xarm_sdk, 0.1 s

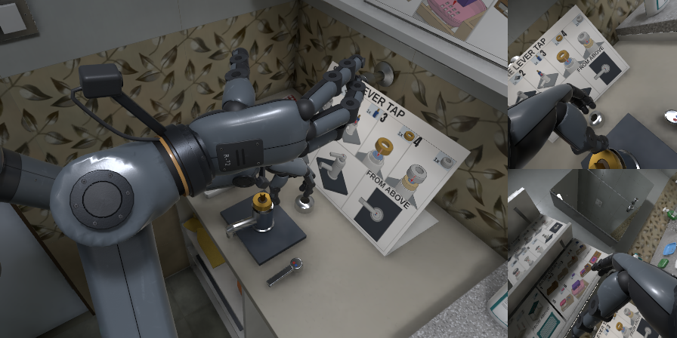R 538 73 579, 57 82 7, 82 -57 2, 96, tips 17 -13 122, 29 106 123, 6 107 125, -18 107 121. L 640 288 105, 1 -1 -100, -99 -11 -1, 58, tips 21 -11 123, 27 -85 125, 6 -85 125, -13 -40 66. Camera 410 -246 780, 18 68 -72, 97 -26 0
right.set_servo_cartesian([538.0, 72.6, 578.6, 14.0, -85.6, -138.8])
right.set_gripper_position(850)
right.move_thumb(16.8, -12.6, 122.0)
right.move_index(29.1, 106.0, 123.5)
right.move_middle(5.6, 106.9, 124.6)
right.move_ring(-18.0, 106.8, 121.1)
left.set_servo_cartesian([640.1, 287.8, 105.3, -179.6, -0.7, -83.5])
left.set_gripper_position(511)
left.move_thumb(20.8, -11.2, 123.3)
left.move_index(27.1, -85.3, 124.7)
left.move_middle(5.6, -85.5, 124.6)
left.move_ring(-13.1, -40.1, 66.4)

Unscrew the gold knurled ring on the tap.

right.set_servo_cartesian([536.0, 76.5, 579.7, 15.8, -85.6, -140.5])
left.set_servo_cartesian([615.2, 316.3, 104.0, -179.4, -0.7, -83.8])
left.set_gripper_position(535)
left.move_thumb(14.8, -8.2, 123.3)
left.move_index(27.4, -85.1, 124.7)
left.move_middle(5.6, -85.6, 124.6)
left.move_ring(-13.3, -39.8, 66.0)
